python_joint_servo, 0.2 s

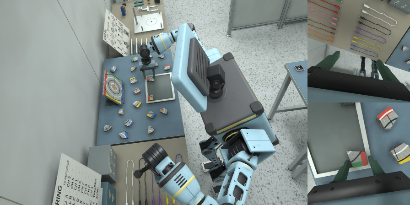R joints 102 94 -91 97 104 -75 -83, 367 -552 892, 3 24 -97, 99 -13 0, 56. L joints 143 54 -88 109 116 -108 59, 418 271 1172, -1 0 -100, 0 -100 0, 110. Torso joints 431. Base. Camera 372 616 2158, 1 -59 -80, -97 19 -15
right.servo_j([1.778, 1.648, -1.589, 1.693, 1.810, -1.306, -1.454])
right.gripper.move(0.056)
left.servo_j([2.491, 0.944, -1.529, 1.896, 2.016, -1.893, 1.032])
left.gripper.move(0.110)
torso.move(0.431)
base.move(0.000, 0.000, 0.000)

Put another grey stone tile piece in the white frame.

right.servo_j([1.779, 1.649, -1.587, 1.695, 1.809, -1.309, -1.453])
